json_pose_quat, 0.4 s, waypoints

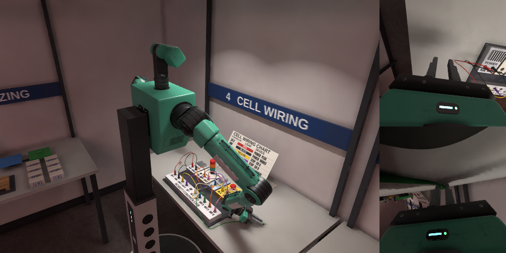R 398 -430 15, 60 -63 -50, 73 69 0, 12. L 443 450 192, 0 0 -100, 0 -100 0, 27. Base. Camera -509 -1103 1089, 50 76 -42, 83 -55 -1
{"right": {"position": [0.398, -0.430, 0.015], "rotation": [0.461, 0.342, 0.794, -0.199], "gripper": 0.012}, "left": {"position": [0.443, 0.450, 0.192], "rotation": [0.000, 1.000, 0.000, 0.000], "gripper": 0.027}, "base": [0.000, 0.000, 0.000]}

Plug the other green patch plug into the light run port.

{"right": {"position": [0.396, -0.428, 0.029], "rotation": [0.458, 0.343, 0.796, -0.198], "gripper": 0.000}, "left": {"position": [0.443, 0.449, 0.191]}}
